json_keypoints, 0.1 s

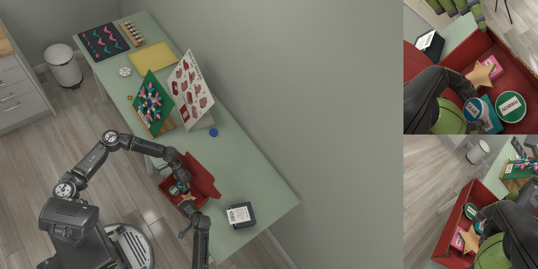R 469 -108 971, 14 1 -99, -10 100 0, 62, tips 15 -5 124, 15 100 125, 6 43 74, -10 40 66, -21 39 59. L 540 48 922, 3 1 -100, -16 99 0, 33, tips 16 -23 124, 24 -70 125, 6 -71 125, -10 -43 56, -22 -42 51. Base. Camera 224 -346 2444, 34 34 -88, 82 -57 10
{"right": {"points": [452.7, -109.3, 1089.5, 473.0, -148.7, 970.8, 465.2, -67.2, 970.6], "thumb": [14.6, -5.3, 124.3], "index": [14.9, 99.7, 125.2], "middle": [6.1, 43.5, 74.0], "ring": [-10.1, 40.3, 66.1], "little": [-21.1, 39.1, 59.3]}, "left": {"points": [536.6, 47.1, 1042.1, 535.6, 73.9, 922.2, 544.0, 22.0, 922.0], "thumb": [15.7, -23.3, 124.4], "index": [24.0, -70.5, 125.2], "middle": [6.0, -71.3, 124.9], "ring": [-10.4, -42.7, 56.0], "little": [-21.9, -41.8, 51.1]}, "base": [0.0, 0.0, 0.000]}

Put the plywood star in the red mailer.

{"right": {"points": [449.7, -114.1, 1088.9, 469.9, -152.9, 969.9, 462.6, -71.5, 970.2], "thumb": [14.8, -5.7, 124.3], "index": [15.0, 98.9, 125.3], "middle": [6.1, 43.7, 73.7], "ring": [-10.2, 40.3, 65.7], "little": [-20.9, 39.0, 59.3]}, "left": {"points": [536.9, 45.7, 1037.5, 537.9, 65.1, 917.6, 543.9, 27.6, 917.6], "thumb": [16.3, -35.5, 122.2], "index": [23.6, -66.6, 124.4], "middle": [5.8, -63.7, 122.3], "ring": [-10.7, -43.1, 56.2], "little": [-21.5, -41.8, 51.3]}}
